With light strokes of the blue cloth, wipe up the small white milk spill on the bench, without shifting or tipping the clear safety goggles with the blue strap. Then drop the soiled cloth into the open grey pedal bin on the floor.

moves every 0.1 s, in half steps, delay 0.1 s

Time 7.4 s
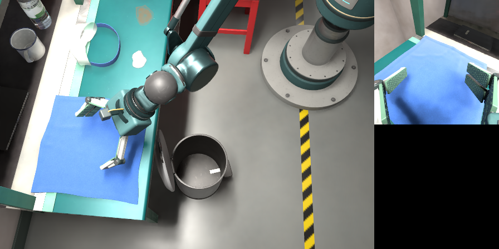C570 R425729322427564475460491591164e571579414

hold
hold
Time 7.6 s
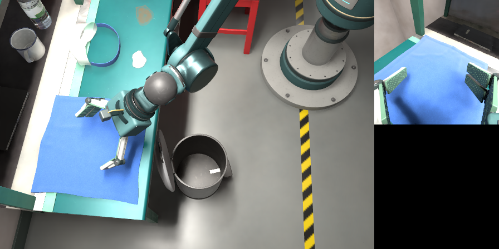C570 R425729322427564475460491591164e571579414

hold
R500502500
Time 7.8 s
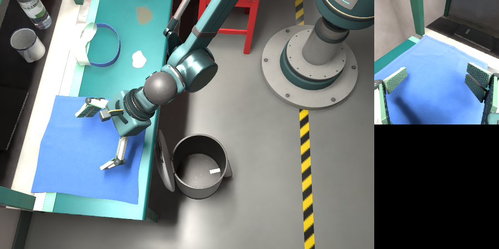C570 R425729322428564475460491591164e571579414

R500508500
R500512500
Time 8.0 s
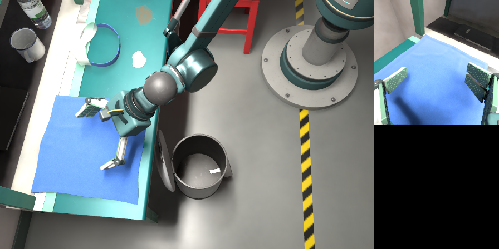C570 R425730322428564475460491591164e571579414

R500512500
R500510500
